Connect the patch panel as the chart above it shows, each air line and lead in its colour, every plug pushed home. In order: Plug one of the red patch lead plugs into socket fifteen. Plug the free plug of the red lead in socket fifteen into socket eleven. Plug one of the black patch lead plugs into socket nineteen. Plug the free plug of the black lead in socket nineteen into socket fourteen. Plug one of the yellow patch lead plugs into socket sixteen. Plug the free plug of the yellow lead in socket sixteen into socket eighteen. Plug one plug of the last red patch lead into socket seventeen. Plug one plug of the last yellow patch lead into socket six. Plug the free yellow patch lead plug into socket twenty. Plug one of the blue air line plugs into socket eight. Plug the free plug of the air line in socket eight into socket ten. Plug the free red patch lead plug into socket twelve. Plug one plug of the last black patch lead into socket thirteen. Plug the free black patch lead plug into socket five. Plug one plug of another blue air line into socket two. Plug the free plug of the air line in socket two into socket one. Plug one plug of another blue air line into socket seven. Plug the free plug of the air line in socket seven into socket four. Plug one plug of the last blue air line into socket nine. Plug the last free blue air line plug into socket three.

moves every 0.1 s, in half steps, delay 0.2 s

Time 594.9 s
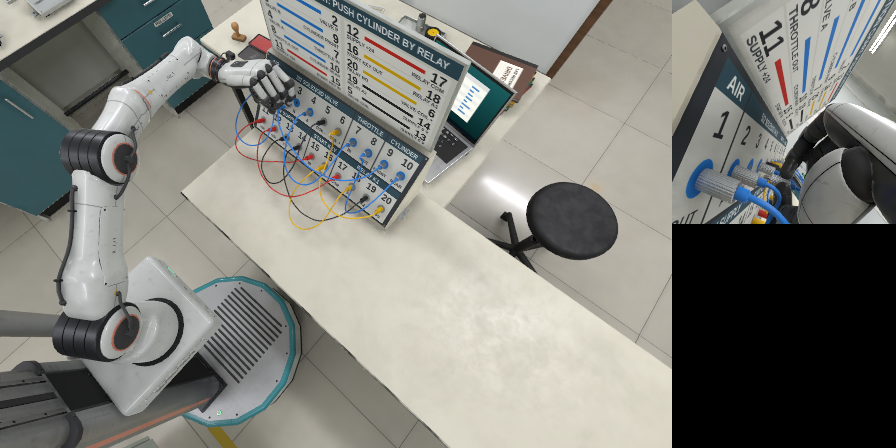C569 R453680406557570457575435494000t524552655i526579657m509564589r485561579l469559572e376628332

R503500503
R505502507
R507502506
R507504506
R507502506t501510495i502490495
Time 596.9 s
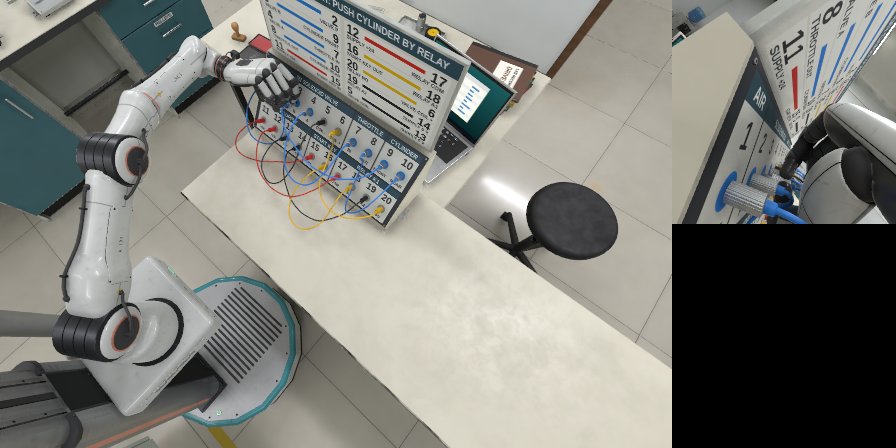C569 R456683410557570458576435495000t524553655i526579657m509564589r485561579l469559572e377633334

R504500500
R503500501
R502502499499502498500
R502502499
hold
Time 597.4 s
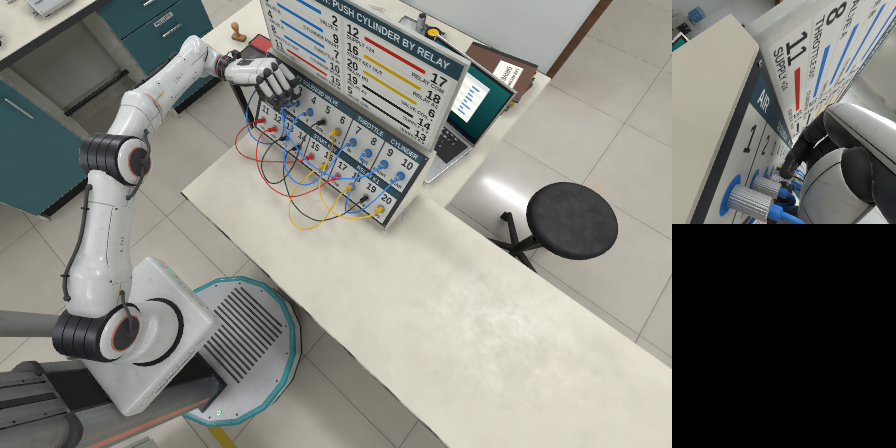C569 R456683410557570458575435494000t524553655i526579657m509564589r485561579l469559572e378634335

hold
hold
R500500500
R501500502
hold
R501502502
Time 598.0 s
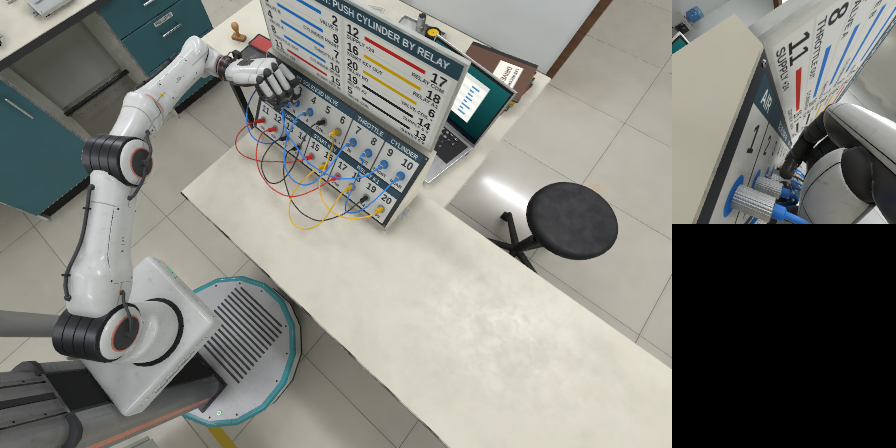C569 R456683411558570457575434494000t524553655i526579657m509564589r485561579l469559572e378636335

R501502502
R503502503
hold
R503504501
R503504501
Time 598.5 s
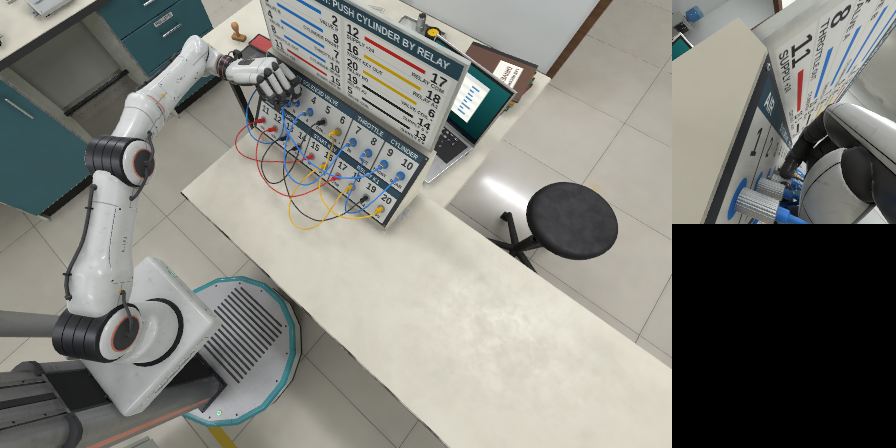C569 R457683411558570457575434494000t523553655i526579657m509564589r485561579l469559572e378637336

R503504503
R503506503
hold
R504506500
hold
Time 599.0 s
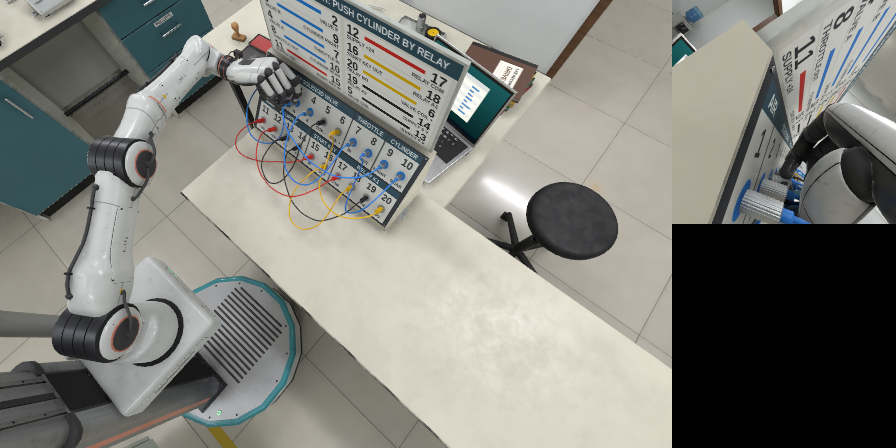C569 R457684412558570457575434494000t523554654i526579657m509564589r485561579l469559572e378639336

R503506501
R503506501
R503506501
R503508501
hold
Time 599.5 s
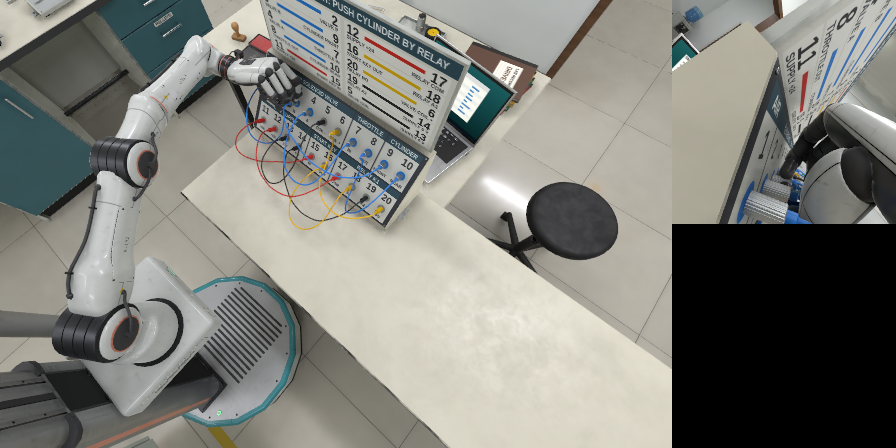C569 R457684412558570457575434494000t523554654i526579657m509564589r485561579l469559572e378640337

R505510502
hold
hold
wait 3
R502508499
R501506497
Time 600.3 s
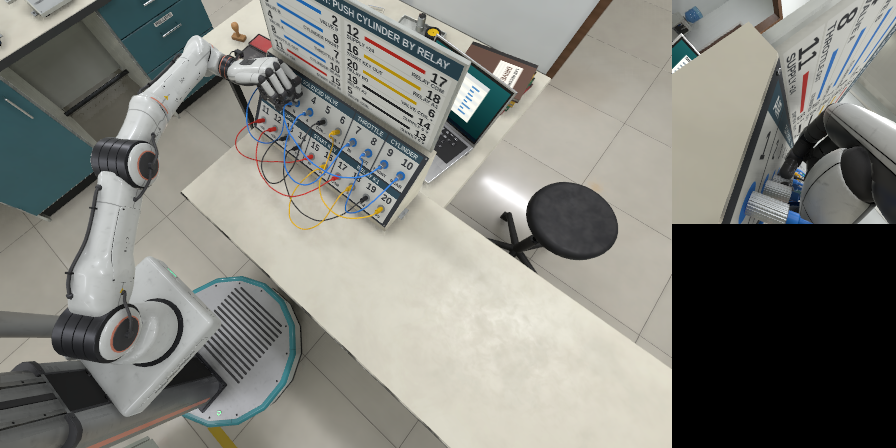C569 R457684412558570458575434494000t522554654i526579657m509564589r485561579l469559572e378640337

R500504496
R500502494
R497500493
R497498493
hold
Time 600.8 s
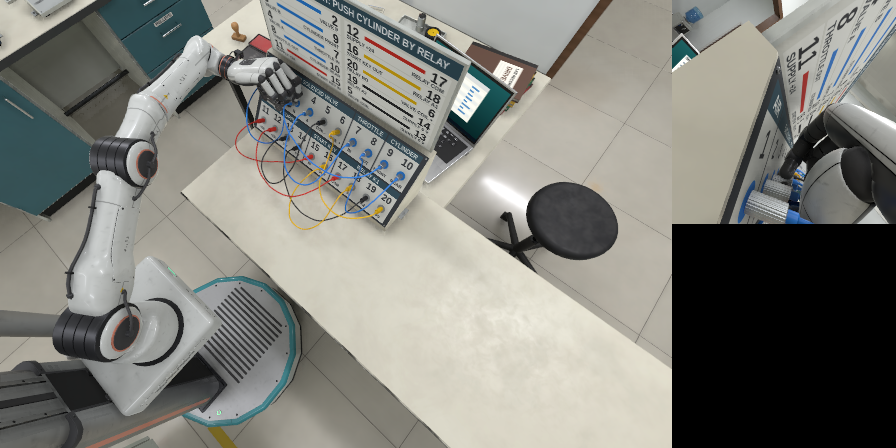C569 R457684412558569457575434494000t523554654i526579657m509564589r485561579l469559572e378639336

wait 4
R500498496
hold
hold
R499498496
R500498496
hold
hold
hold
Rt505524487r500501500
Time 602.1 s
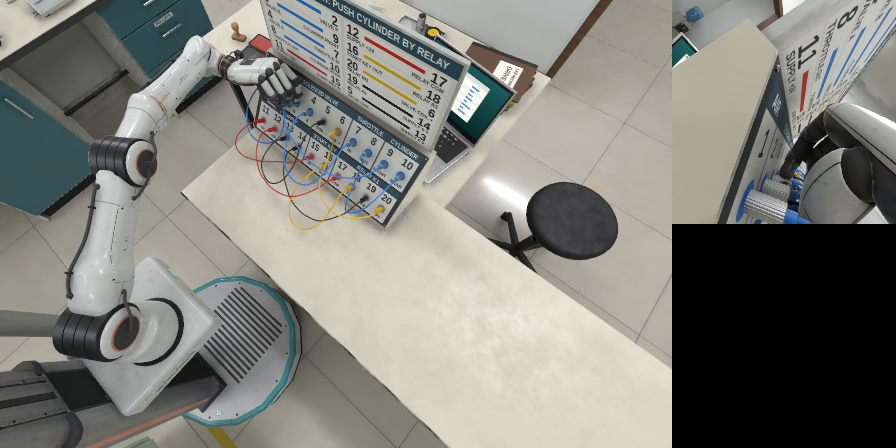C569 R457684412558569457575434494000t523553655i526579657m509564589r485561579l469559572e378639336

Rt503516491i503485490m500499504r500499502l501499502
Rt502502497i501498496m500497510r500498506l501498505
Rt501494500i499507499m500498514r500497512l501497511
Rt501492501i499508500m500500507r500498507l501498506
Rt501492501i499508501m500500503
Ri500503501m499500503r500500503l500500503
Rm499500503r500500503l500500502
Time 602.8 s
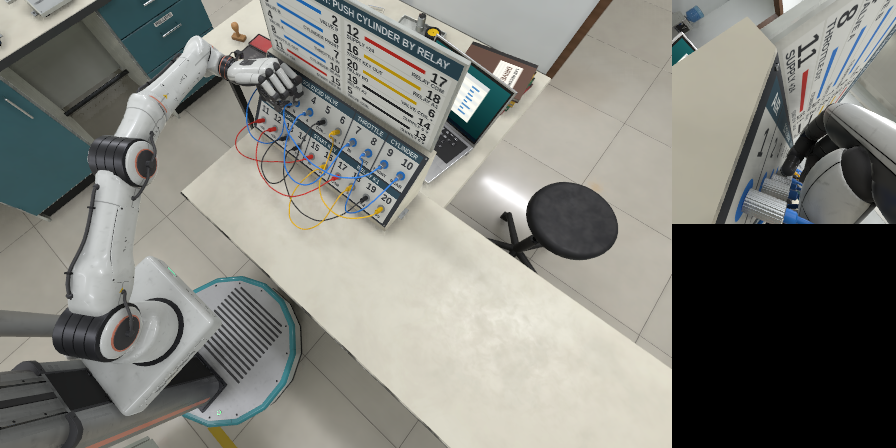C569 R457684412558569457575434494007t524546655i525587656m509562601r486558589l470556581e378638336

Ri500499500m500501503r500500503l500500503
Rr500499502l501500502
hold
Rt500501501r500500501
Rt500502501
R497494497
R486484491
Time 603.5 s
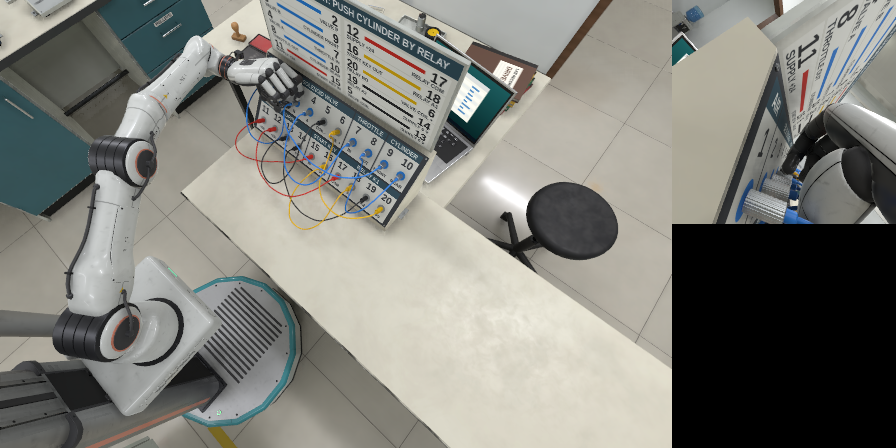C569 R457684412558569457575434494009t525545655i525588657m509562605r486557594l470556585e378638336

R472470483t500501500
R461456483
R457448482503500501500t500501499
R456446476504502505500
R457444465507502508500
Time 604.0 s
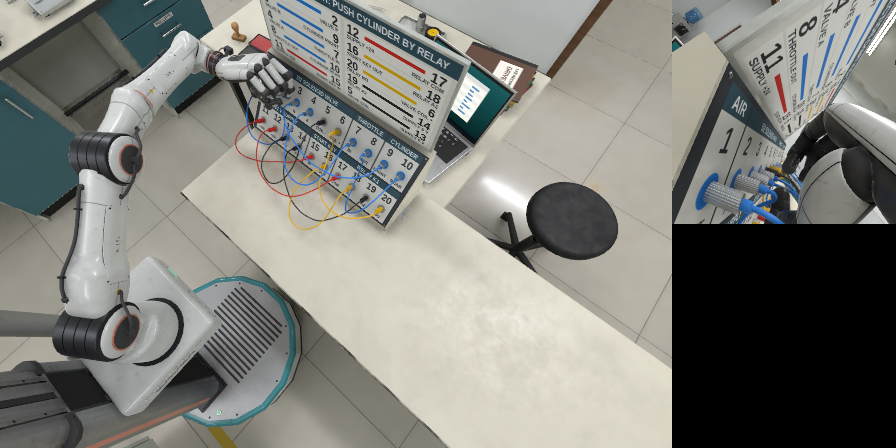C569 R449676409558570458575434494007t525546655i525588657m509562605r486557594l470556585e374628332

R459448456510502509500
R464446450510504509500
R464450452510504509500
R468454456510504509500
R476464464507504508500
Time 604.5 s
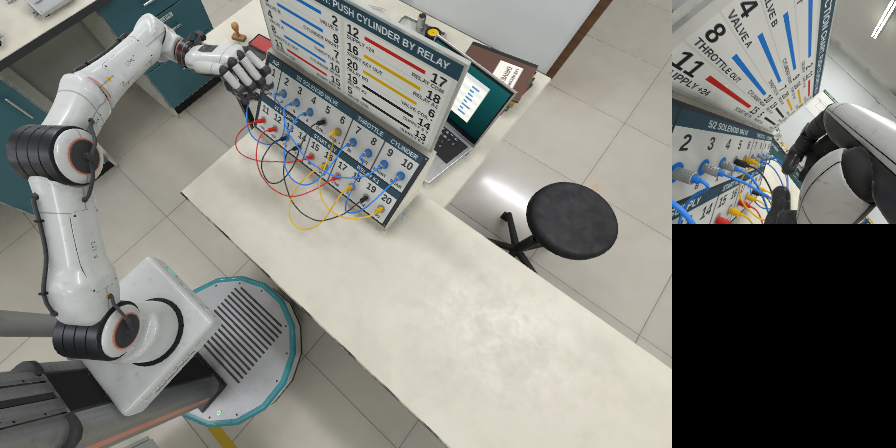C569 R439663400553577463579440488007t525547654i525588657m509562605r486557594l470556585e370612323

R484478476
R493492488501502504500
R498496494
hold
hold
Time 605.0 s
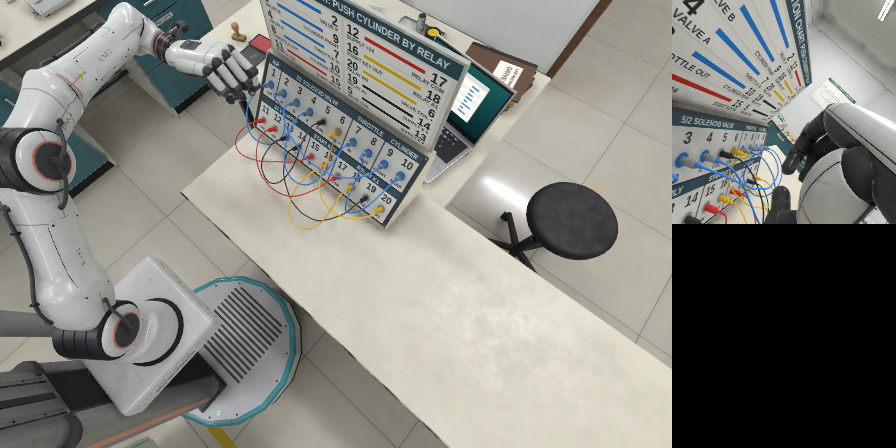C569 R434657394549581467582444484007t525547654i525588657m509562605r486557594l470556585e368602314

R495492487t499496500i499503500
R488486475501502502500t499490500i499509500
R482482464501504504500t498486501i498514500
R478482459504504505500t495484510i497516510
R475480456504504505500t496486518i497516521
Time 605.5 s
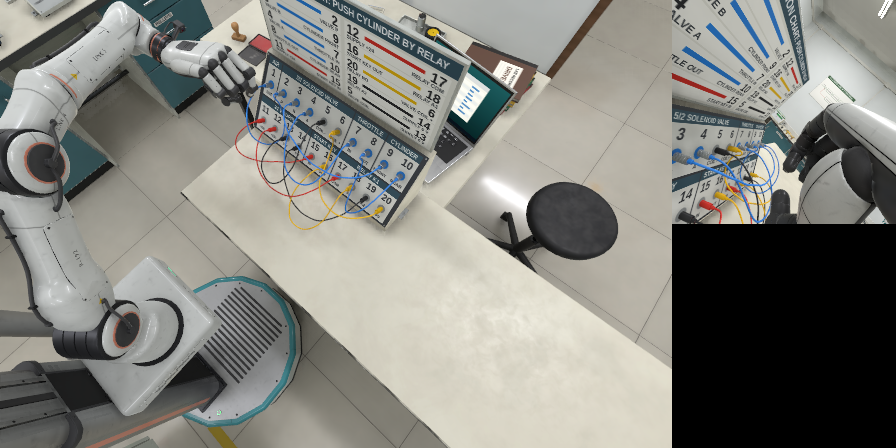C569 R431655389547582467582446482020t524537655i524596657m509562605r486557594l470556585e368599310

R476478454502504506500t500485518i499511517
R476478455502506506500t503485511i500514509
R477478457502506506500t501482505i500517502
R475478456502504506500t501483502i500519501
R475478456502504506500t499481500i500518500
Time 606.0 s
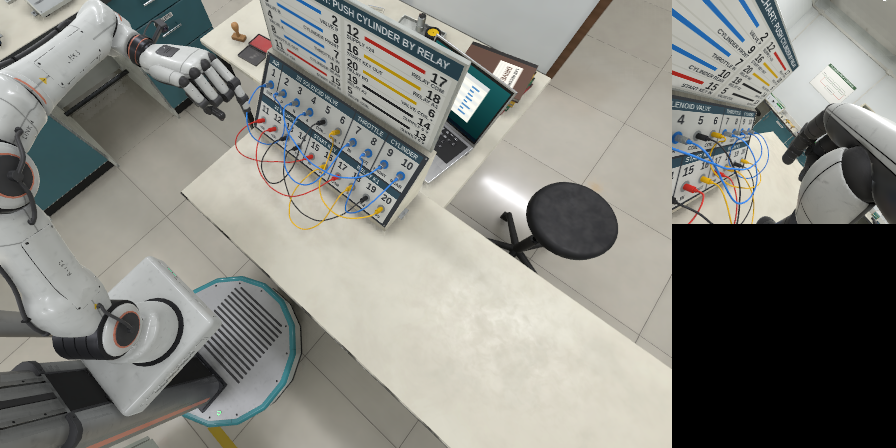C569 R424650378542585468584450477059t522512676i521623678m509562605r486557594l470556585e366591299

R475478456501506504500t500483499i501515499
R475478458501506504500t499484498i500513498
R475480458502504506500
R477480457502504506500t500496499i500503499
R477478457502506506500
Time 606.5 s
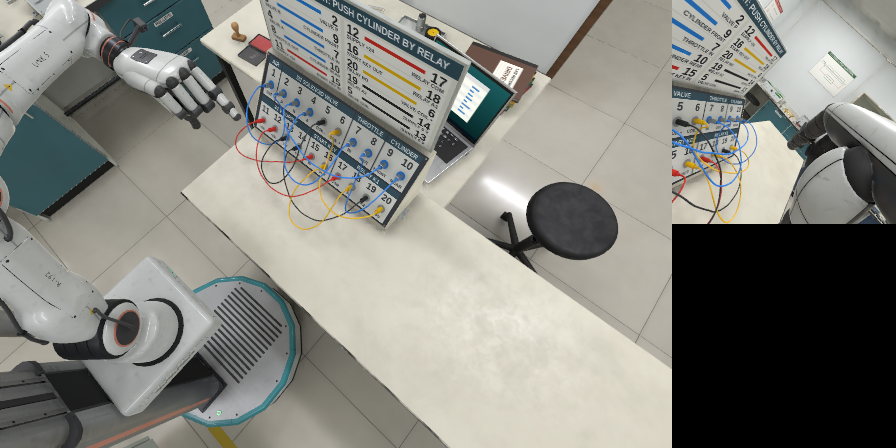C569 R417645368538587470584454473098t521486676i521647677m509562605r486557594l470556585e365587291

R478478459502506506500
R483484468
R490490478499502503500
R496494489
hold
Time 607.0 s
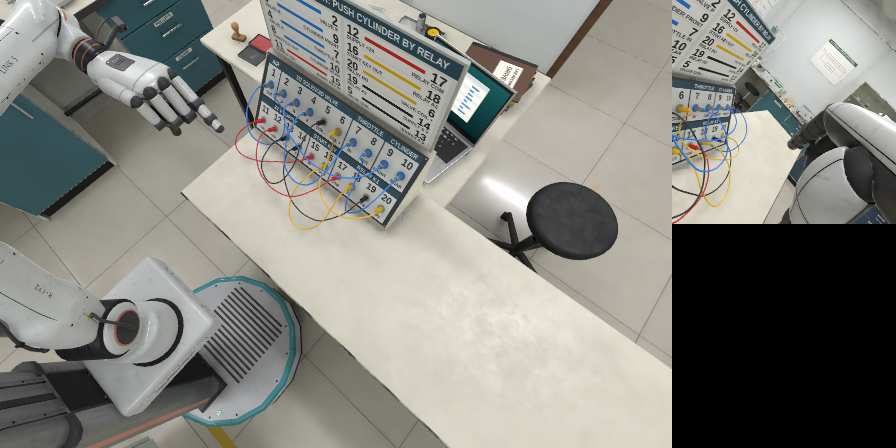C569 R411640359534589471585458470099t521484675i522646677m509562605r486557594l470556585e364583281

R501500497
hold
hold
hold
hold
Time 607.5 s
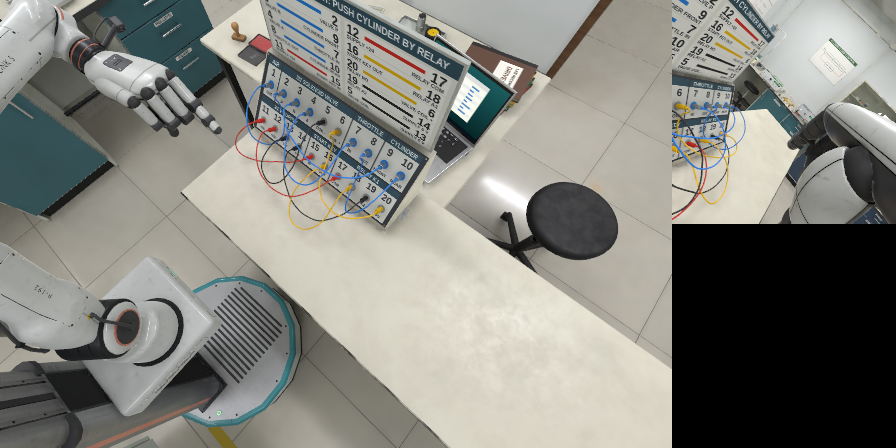C569 R410640358533589470585458470099t521484675i522646677m509562605r486557594l470556585e364583280

hold
hold
hold
hold
hold
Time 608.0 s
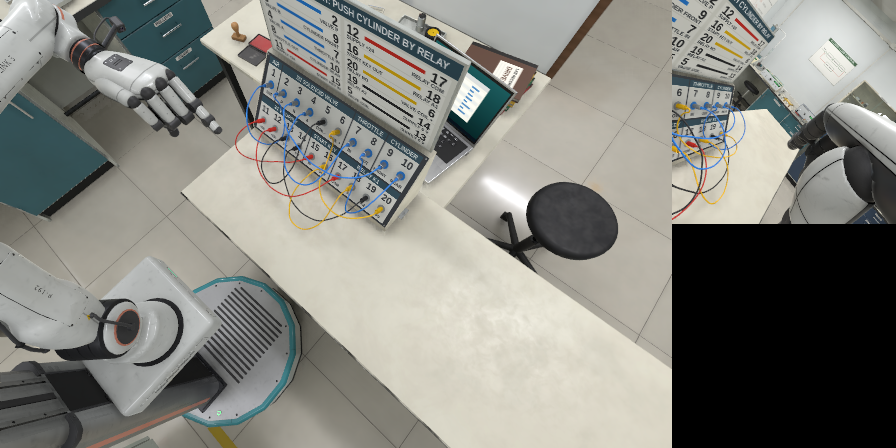C569 R410640358533589470585458470099t521484675i522646677m509562605r486557594l470556585e364583280

done
